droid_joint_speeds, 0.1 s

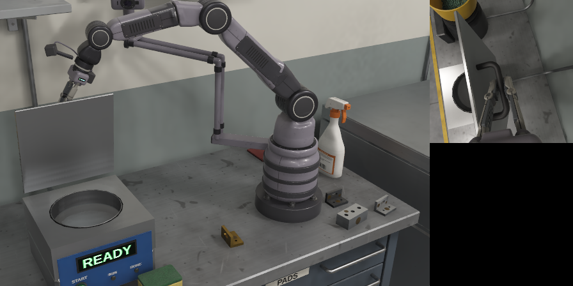R joints 58 40 63 0 47 -14, 338 -539 397, 27 -44 -86, -70 -70 13, 9. Camera 1498 133 919, -88 -21 -43, -24 97 1

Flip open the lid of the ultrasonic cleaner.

[0.18, 0.13, -0.26, 0.20, 0.16, -0.31, 0.93]
